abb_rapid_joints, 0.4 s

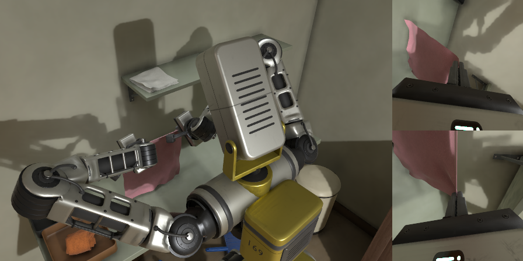R joints 139 13 -119 130 -110 81 21, 426 -74 243, 82 -19 -55, 58 19 80, 2. L joints 138 46 -126 141 51 -64 20, 437 137 242, 82 -12 -56, 57 9 81, 2. Torso joints 324. Base. Camera -303 468 917, 61 -52 -60, -65 -76 0
T_ROB_R: MoveAbsJ [138.7,13.2,-118.9,130.4,-110.4,81.4,20.9], vmax, fine, tool0;
T_ROB_R: g_MoveTo 1.8;
T_ROB_L: MoveAbsJ [137.9,45.9,-125.6,141.4,51.1,-63.8,19.9], vmax, fine, tool0;
T_ROB_L: g_MoveTo 1.8;
Set_torso [323.6];
Set_base [0.0,0.0,0.0];

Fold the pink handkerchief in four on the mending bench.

T_ROB_R: MoveAbsJ [131.9,11.6,-125.3,125.0,-118.7,78.1,21.9], vmax, fine, tool0;
T_ROB_R: g_MoveTo 0.3;
T_ROB_L: MoveAbsJ [126.8,44.3,-126.1,134.5,41.5,-62.0,20.0], vmax, fine, tool0;
T_ROB_L: g_MoveTo 0.0;
Set_torso [322.6];
